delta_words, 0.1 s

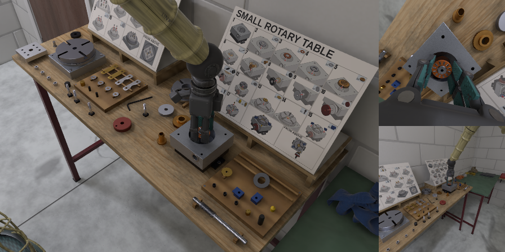R 37 696 667, 0 100 0, 26 0 96, 40. Base. Camera 1650, 0 71 70, 100 0 0

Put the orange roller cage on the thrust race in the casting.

R right 0 tipaway 0 open 16 B500500500
